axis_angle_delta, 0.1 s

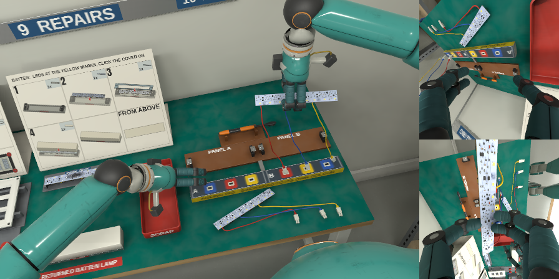R 516 -48 283, 3 5 -100, -99 12 -2, 16, tips 0 -20 129, 12 15 131, -12 10 131. L 458 218 146, 37 -57 -74, 43 81 -40, 78, tips 0 52 146, 12 -43 147, -12 -43 147. Base. Camera -82 176 910, 65 -3 -76, -17 -98 -10

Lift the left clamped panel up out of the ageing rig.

right position: 0.7 2.8 0.4; rotation: 0.21 -0.07 -0.97 7.2; gripper: 0.1; thumb: 0.0 0.5 -0.3; index: 0.0 -0.7 -0.5; middle: 0.0 -0.4 -0.1
left position: 0.0 0.0 -0.1; gripper: 5.9; thumb: 0.0 -0.9 0.0; index: 0.0 1.2 0.0; middle: 0.0 1.2 0.0
base: 0.0 0.0 0.0
